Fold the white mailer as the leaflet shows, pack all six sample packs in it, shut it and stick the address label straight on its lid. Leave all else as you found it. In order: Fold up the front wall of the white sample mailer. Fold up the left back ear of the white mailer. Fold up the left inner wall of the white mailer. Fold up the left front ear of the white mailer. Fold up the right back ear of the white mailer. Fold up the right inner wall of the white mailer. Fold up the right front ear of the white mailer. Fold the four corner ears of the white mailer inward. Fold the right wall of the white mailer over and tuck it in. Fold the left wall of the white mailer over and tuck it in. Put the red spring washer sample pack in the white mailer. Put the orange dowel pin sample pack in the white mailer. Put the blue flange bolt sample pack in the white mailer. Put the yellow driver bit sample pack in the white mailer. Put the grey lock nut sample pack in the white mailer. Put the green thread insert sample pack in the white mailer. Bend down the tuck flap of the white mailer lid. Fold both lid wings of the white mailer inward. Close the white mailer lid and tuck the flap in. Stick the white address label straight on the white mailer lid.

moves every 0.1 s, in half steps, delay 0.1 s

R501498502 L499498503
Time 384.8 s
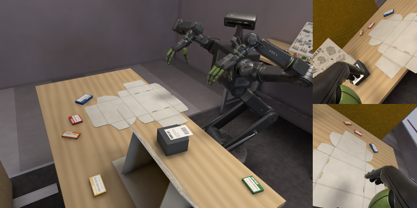C532 R530622561501600500403501475096t515488623i521606624m504606625r487607622l472604602e537587642 L575615491500600500597500525096t515512623i521394624m504394625r487393622l472396602e664598474

R499496503 L499494503
R499488503e499488498 L501486502e500492500
R499476503e499476498 L501476502e499480498
R501466502e499466498 L499466503e499470498
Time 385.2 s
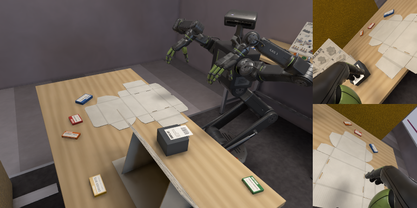C532 R530620561501600500403501475096t515488623i521606624m504606625r487607622l472604602e537586642 L575613491500600500597500525096t515512623i521394624m504394625r487393622l472396602e665597474

R501458502e501460497 L499456503e500460500
R501448502e504454498 L499446503e501452502
R499446503e504452498 L501446502e502452504
R502452504e501458497 L501454502e500458500
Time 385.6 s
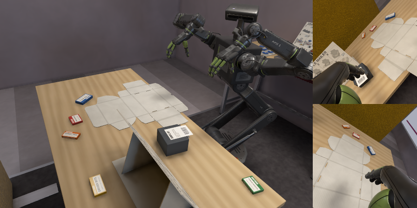C532 R530609561501600500403501475096t515488623i521606624m504606625r487607622l472604602e537575642 L575602491500600500597500525096t515512623i521394624m504394625r487393622l472396602e665585475

R501456502e499458498 L499456503e499462498
R501458502e499458498 L499456503e499460498
R499456503e500456500 L502456504e500460500
R499456503e502456499 L502454504e500460500
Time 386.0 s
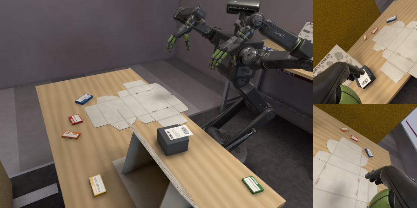C532 R530599561501600500403501475096t515488623i521606624m504606625r487607622l472604602e537566642 L575593491500600500597500525096t515512623i521394624m504394625r487393622l472396602e665576475

R502458504e501460497 L502456504e500462500
R502460504e499462498 L501460502e499464498
R501460502e499460498 L499460503e499462498
R501456502e499458498 L499456503e499460498
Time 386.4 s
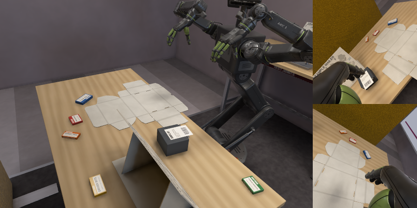C532 R530590561501600500403501475096t515488623i521606624m504606625r487607622l472604602e537557642 L575584491500600500597500525096t515512623i521394624m504394625r487393622l472396602e665567475

R501458502e499458498 L502456504e499460498
R502456504e499456498 L502454504e499460498
R502454504e502454499 L502452504e500458500
R502456504e502458499 L501456502e500460500
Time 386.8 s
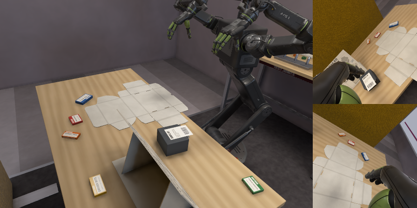C532 R530581561501600500403501475096t515488623i521606624m504606625r487607622l472604602e537548642 L575575491500600500597500525096t515512623i521394624m504394625r487393622l472396602e664557475

R502458504e501460497 L501458502e500462500
R502460504e499462498 L502460504e499464498
R501464502e499462498 L502464504e500468496
R501474502e497468499 L502474504e499476494
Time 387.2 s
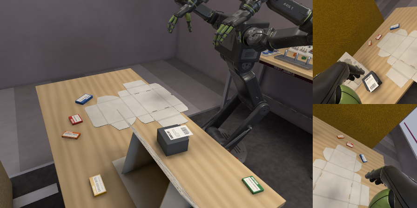C532 R529573561501600500403501475096t515488623i521606624m504606625r487607622l472604602e537539642 L575567491500600500597500525096t515512623i521394624m504394625r487393622l472396602e665549475

R502486504 L502484504
L502494504
hold
hold
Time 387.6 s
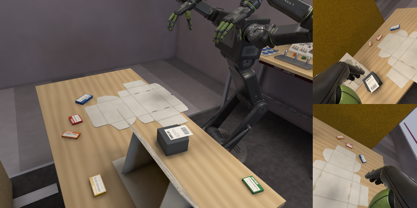C532 R529572561501600500403501475096t515488623i521606624m504606625r487607622l472604602e537537642 L575565491500600500597500525096t515512623i521394624m504394625r487393622l472396602e665548474

hold
hold
L493538510500508500500
L485582516500514500500
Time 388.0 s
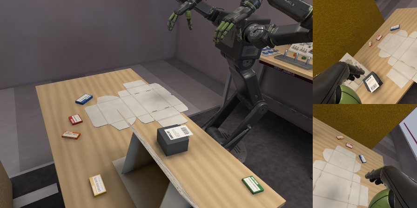C532 R530571561501600500403501475096t515488623i521606624m504606625r487607622l472604602e537537642 L575568491500600500597500523096t515512623i521394624m504394625r487393622l472396602e664550473

L480600520500518500500e492564477
L480598523500518500500e509526496
L482596524498518501500
L483596525498518501500
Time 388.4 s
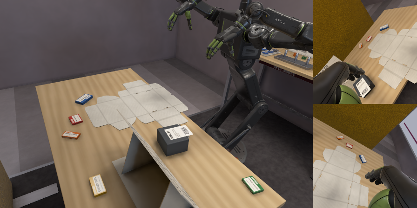C532 R529572561501600500403501475096t515488623i521606624m504606625r487607622l472604602e537537642 L570590495500600500600500509096t515512623i521394624m504394625r487393622l472396602e664559470

L482596524500518500500
L481598522500518500500
L480598520501516502500
L479596521501516502500
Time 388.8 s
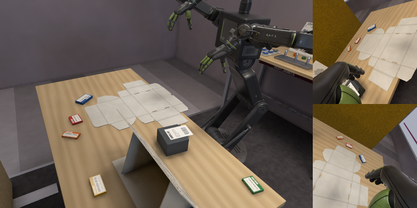C532 R529571561501600500403501475096t515488623i521606624m504606625r487607622l472604602e537537642 L566612500501600500600499496096t515512623i521394624m504394625r487393622l472396602e660561469

L474590529498520501500
L465578538498520501500
L450544554498520501500
L439510563498520501500
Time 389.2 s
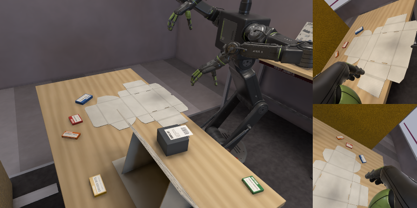C532 R530571561501600500403501475096t515488623i521606624m504606625r487607622l472604602e537537642 L558628508500600500598499481096t515512623i521394624m504394625r487393622l472396602e647577464

L447490557500516500500
L464488541500510500500
L484490523
hold
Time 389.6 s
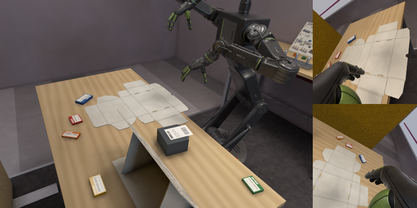C532 R529572561501600500403501475096t515488623i521606624m504606625r487607622l472604602e537537642 L549627517501600500596499473096t515512623i521394624m504394625r487393622l472396602e633590465

hold
hold
hold
L499498503
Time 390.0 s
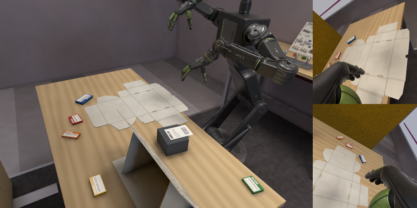C532 R530571561501600500403501475096t515488623i521606624m504606625r487607622l472604602e537537642 L549627517500600500596500473096t515512623i521394624m504394625r487393622l472396602e633590465

B503499504
B512496515
B525492530
B537489543
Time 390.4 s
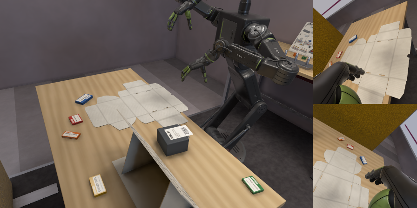C532 R528571557500600500404500471096t515488623i521606624m504606625r487607622l472604602e529537639 L549627514500600500597500477096t515512623i521394624m504394625r487393622l472396602e633591465

B544487551
B548486556
B547487555
B542489549
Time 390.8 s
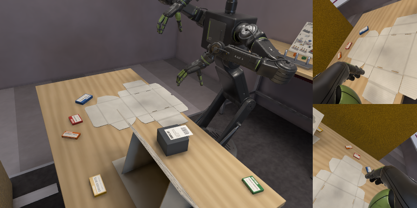C532 R512572541501600500410501456096t515488623i521606624m504606625r487607622l472604602e504537622 L540627501501600500600499493096t515512623i521394624m504394625r487393622l472396602e633591468

B531491537
B519494524
hold
hold
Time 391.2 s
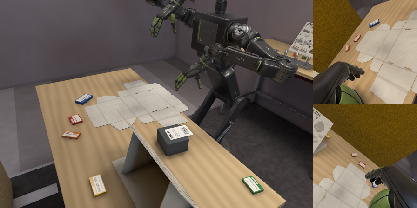C532 R508572532501600501414501449096t515488623i521606624m504606625r487607622l472604602e493537612 L539627495501600500600499501096t515512623i521394624m504394625r487393622l472396602e635590469

hold
hold
hold
hold
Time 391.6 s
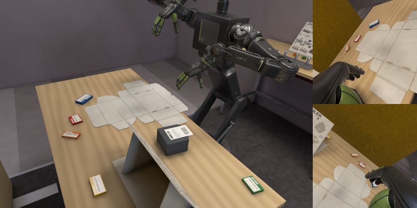C532 R509571532501600500414501449096t515488623i521606624m504606625r487607622l472604602e493537612 L540627495500600500600500501096t515512623i521394624m504394625r487393622l472396602e634591469

hold
hold
hold
hold
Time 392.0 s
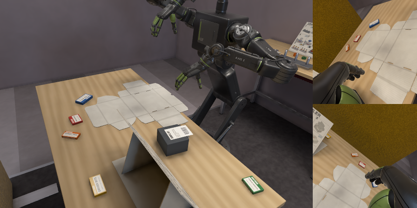C532 R508571532501600500414501449096t515488623i521606624m504606625r487607622l472604602e493537612 L539627495500600500600500501096t515512623i521394624m504394625r487393622l472396602e634590469

hold
R501502502499500498500
R505506502499500494500
R514510502499500487500e496506502
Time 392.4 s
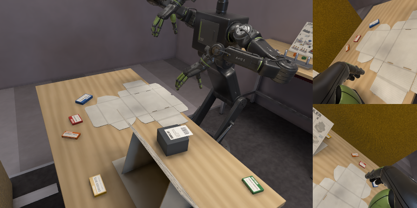C532 R509572532503600500414503449096t515488623i521606624m504606625r487607622l472604602e492538612 L539627495500600500600500501096t515512623i521394624m504394625r487393622l472396602e634591469

R521516502500498480500e495508502
R529520500499498474500e493510503
R536522501498500466500e491514504
R542524501498502461500e489518505
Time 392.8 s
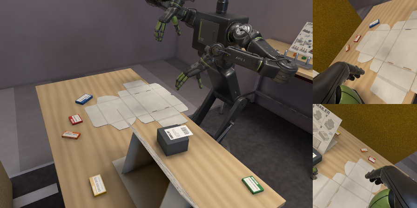C532 R514576532518598500416515448096t515488623i521606624m504606625r487607622l472604602e492539613 L539627495500600500600500501096t515512623i521394624m504394625r487393622l472396602e634590469

R551524501499502454500e489520505
R557520500498504448500e488520508
R562512500498506442500e486524508
R566502501500510436500e484528509
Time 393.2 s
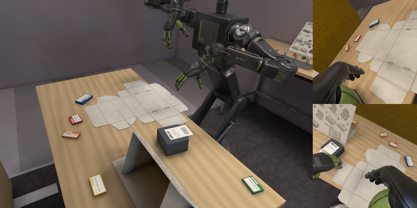C532 R529581531556583497427548450096t515488623i521606624m504606625r487607622l472604602e488544615 L539627495500600500600500501096t515512623i521394624m504394625r487393622l472396602e634590469

R568492500501514429500e484530509
R567478498501518425500e485532511
R561466494503522420500e484534514
R550452490508526415500e484536514
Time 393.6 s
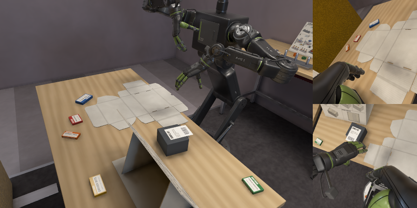C532 R544575529590541487458581459096t515488623i521606624m504606625r487607622l472604602e485551617 L539627495500600500600500501096t515512623i521394624m504394625r487393622l472396602e634591469

R535440484512530411500e485536516
R514432478516534409500e487538515
R492428473519538408500e486544517
R470430468522540404500e487542519
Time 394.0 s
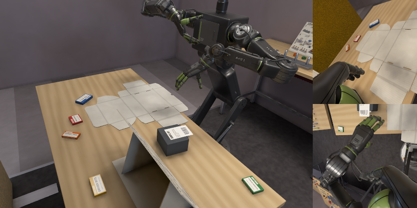C532 R548559522591480463510596473096t515488623i521606624m504606625r487607622l472604602e482558621 L539627495500600500600500501096t515512623i521394624m504394625r487393622l472396602e634590469

R446438463528542402500e489544518
R422450459532542402500e490544518
R401468457536542400500e491542524
R387492459540542400500e493540523
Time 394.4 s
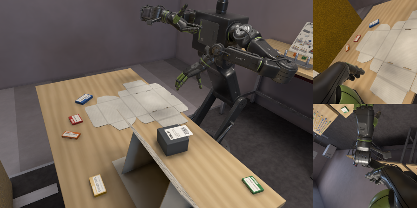C532 R529547512542441431567571480096t515488623i521606624m504606625r487607622l472604602e480567625 L539627495500600500600500501096t515512623i521394624m504394625r487393622l472396602e634590469

R373520463545542400500e494546525
R370546471546540402500e495544522
R375568480546538404500e496538526
R384592491550536407500e498536525
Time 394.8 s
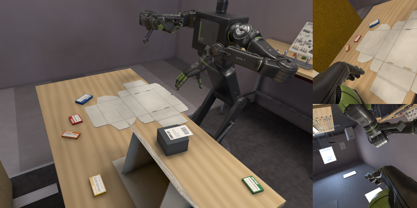C532 R499558504478462410594517470096t515488623i521606624m504606625r487607622l472604602e479575631 L539627495500600500600500501096t515512623i521394624m504394625r487393622l472396602e634590469

R400610502549534410500e499534522
R416620514548532412500
R434632524549528414500
R451630533547526419500
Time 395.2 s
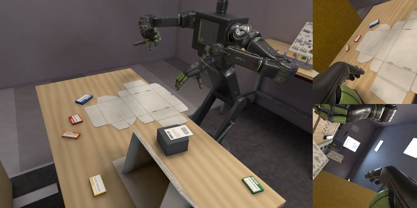C532 R479587506450521416579472446096t515488623i521606624m504606625r487607622l472604602e479582636 L539627495500600500600500501096t515512623i521394624m504394625r487393622l472396602e634590469

R470628540547524424500e504530523
R485626549546522428500e504526518
R490628560548524432500e503516521
R487630572551526439500
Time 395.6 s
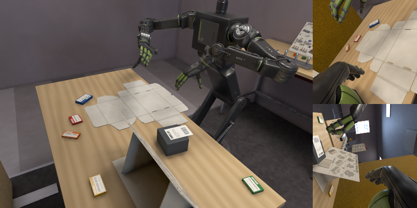C532 R475617518463572441547459422096t515488623i521606624m504606625r487607622l472604602e480587641 L539627495500600500600500501096t515512623i521394624m504394625r487393622l472396602e634590469

R484624580553526447500
R485606584551526457500
R488586580546524466500e500494515
R494570573538520472500e499488512
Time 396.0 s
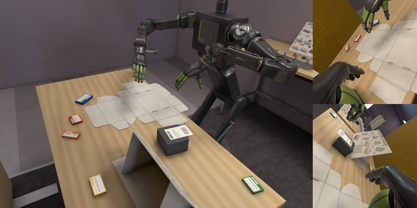C532 R473642536485596478519481404096t515488623i521606624m504606625r487607622l472604602e480588645 L539627495500600500600500501096t515512623i521394624m504394625r487393622l472396602e634590469

R496554563530518475500
R499540551524514480500
R500526539518510487500
R501516526514506492500
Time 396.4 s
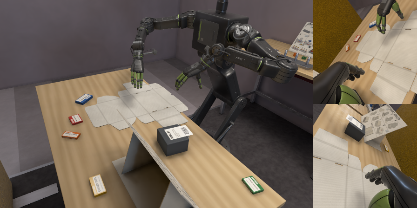C532 R473652549498600497506497400096t515488623i521606624m504606625r487607622l472604602e481587647 L539627495500600500600500501096t515512623i521394624m504394625r487393622l472396602e634590469

R501506513
hold
R502498504500500500500
hold
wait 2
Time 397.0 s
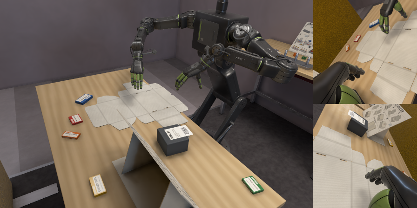C532 R473653550500600500505500400096t515488623i521606624m504606625r487607622l472604602e481587648 L539627495500600500600500501096t515512623i521394624m504394625r487393622l472396602e634590469

hold
R501496502
hold
R502496504
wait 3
Li499500500m500507500r500502500
Li497500500m500533494r500520501l501508504
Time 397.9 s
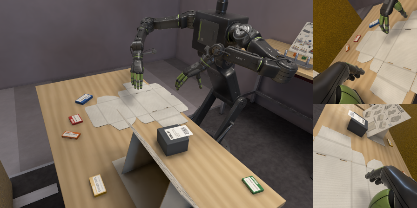C532 R473653550500600500505500400096t515488623i521606624m504606625r487607622l472604602e481587648 L539627495500600500600500501096t515512623i521394624m504394625r487393622l472396602e634590469

Li495500500m501555473r501552487l503537506
Li495500500m502550457r502562457l507561486
Lm502527461r502541447l506553460
Ll504526456
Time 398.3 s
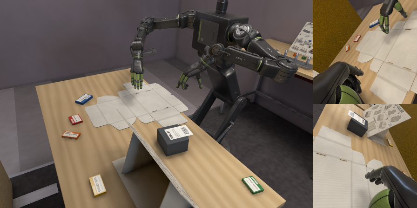C532 R473653550500600500505500400096t515488623i521606624m504606625r487607622l472604602e481587648 L539627495500600500600500501073t515512623i516395624m505453591r489456593l477449599e634590469

Lm500502493r501501488l500503475
Lm500500495r501500498l500500492
Lr500500498l501500498
Lr500499497l501500496
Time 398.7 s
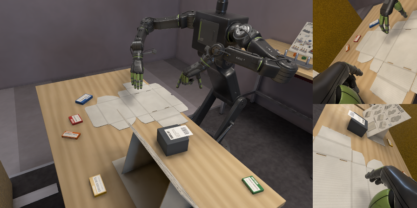C532 R473653550500600500505500400096t515488623i521606624m504606625r487607622l472604602e481587648 L539627495500600500600500501072t515512623i515395624m506456576r490460569l479462564e634590469

Lr500500498l500499497
Lr500500499l500499497
R501502502500496500500t500508501i500493501m500492500r500492500l500494503 L498504514500498500500t500492502i500514502r500500499
R501518502498480501500t500506501i500496501m500498500r500494500l500496502 L489522549499492498500t500488501i500517498
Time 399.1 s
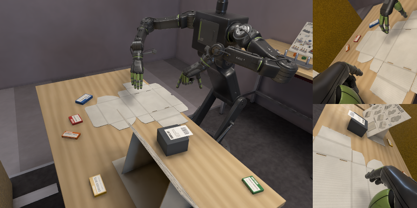C532 R473653550500600500505500400096t515488623i521605624m504606625r487606622l472604602e481588648 L539627495500600500600500501071t515512623i515395624m506456575r490460567l479461560e634591469

R499534503498464501500t500502501m500499500 L482538581499486498500t500488501i500515496
R499540503500458500500t500505500i500495500m500495500r500495500l500496502 L472542592499482498500t500490498i501513484
R499532503500464500500t500506500m500495500 L467542592501482497500t500491493i501510485
R501518502498480501500t500505500m500495500r500495500 L468542594501482497500t500488485i500503492
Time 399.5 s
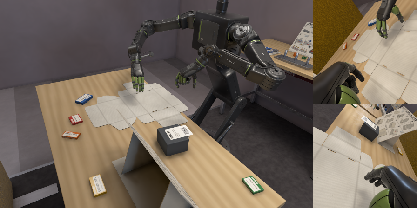C532 R473660550501600500530500405088t515496625i521598626m504600625r488598622l472598605e482594643 L535635512502600500599498512044t515497624i516419614m506456575r490460566l479461559e616607471

Rt500504500i500498500r500498500 L475544595499482498500t501489485i500500498
Rt500519501i500490501m500494500 L486544599500482500500t500489498i501508497m500500498r500500499l500500499
Rt499500500i500499500m500497500 L492544598500482500500t499501502i500502498m500500499r499500500l500500501
Rt500495500 L489544595499484498500t499501499i500499500r500500501
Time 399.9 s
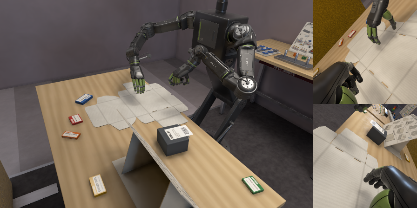C532 R473662550500600499535499406069t515509625i521590626m504594625r488595622l472596606e482595643 L530645532502600502597497525027t516483612i516425607m506456574r490460566l479461559e598623484

Rt500490499 L481544594499484498500t500502494i499496500m500500501r500500501l500500501e424552579
L477544594499482498500e430546583
L478542591499482498500t501500497e441540588
L481544592499482498500e451536590
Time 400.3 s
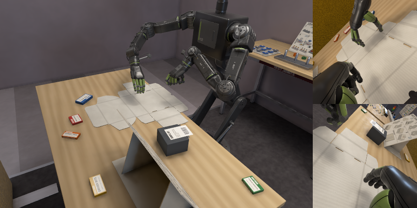C532 R473662550500600499535499406080t515499624i521594625m504594625r488595622l472596606e482595643 L526654553504600502592496538031t516485608i516422607m506456574r490460567l479461560e583634502

L481542588500484500500
L483536578502486499500
L488528560502488499500
L495514533500494500500
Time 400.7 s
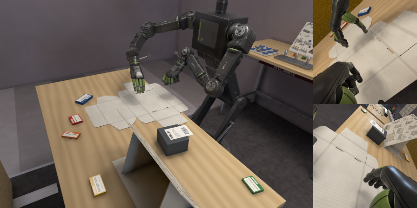C532 R473662551500600499535499406080t515499624i521594625m504594625r488595622l472596606e482595643 L521663571505600502587495549031t516485607i516422607m506456574r490460567l479461560e576639519

hold
hold
L503498497
hold
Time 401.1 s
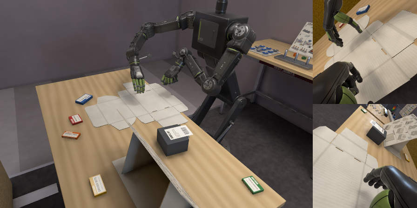C532 R473662551500600499535499406080t515499624i521594625m504594625r488595622l472596606e482595643 L521664573505600502586495550030t516485607i516422607m506456574r490460567l479461560e576640520

hold
hold
L504496498
hold
L504498498
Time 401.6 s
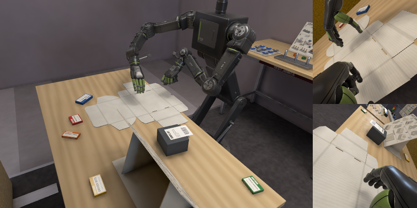C532 R473662551500600499535499406080t515499624i521594625m504594625r488595622l472596606e482595643 L521664573505600502587495550030t516485607i516422607m506456574r490460567l479461560e576640520

hold
Li502502502
Li504506504
Li504508502
Li504512496
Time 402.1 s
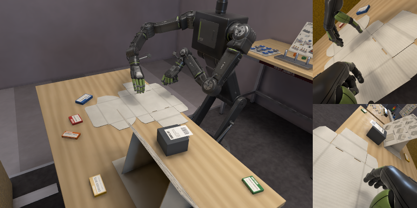C532 R473662551500600499535499406080t515499624i521594625m504594625r488595622l472596606e482595643 L521664573505600502587495550028t516485607i519427610m506456574r490460567l479461560e576640520

Li503512495
Li502512494
Li500511493
Li499510493
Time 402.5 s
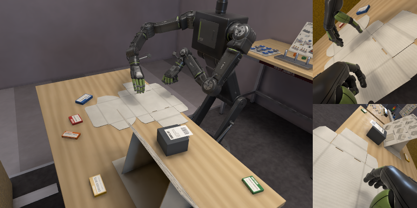C532 R473662551500600499535499406080t515499624i521594625m504594625r488595622l472596606e482595643 L521664573505600502587495550020t516485607i522443603m506456574r490460567l479461560e576640520

Li499509494
Li499508495
Li499508495
Li499508495
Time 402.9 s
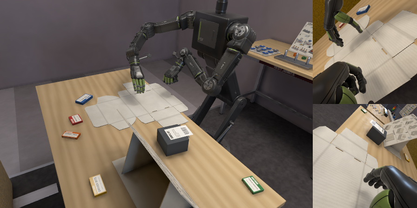C532 R473662551500600499535499406080t515499624i521594625m504594625r488595622l472596606e482595643 L521664573505600502587495550015t516485607i521454595m506456574r490460567l479461560e576640520

Li499507495
Li499507495
R505516498 L499520503i499507494
R508542494 L496548506500498500500i500507494
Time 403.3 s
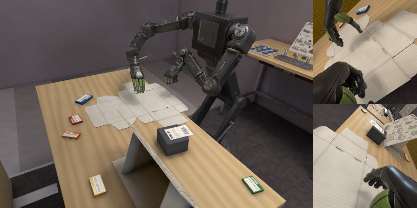C532 R473663550500600499535499406080t515499624i521594625m504594625r488595622l472596606e482596643 L521666573505600502587495550010t516485607i520463589m506456574r490460567l479461560e577640520

R509550491e506522480 L496556506i500505495e512506501
R507540492 L495544504
R505532496 L498524501
R504534500 Li500501499
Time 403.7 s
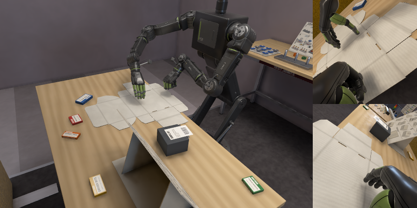C532 R475673549501600499535499406080t515499624i521594625m504594625r488595622l472596606e483600640 L519676574505600502586495551007t516485607i520468584m506456574r490460567l479461560e579641521

R502530499 L503500501
R502528499
R502522499 L502498499
R504518500
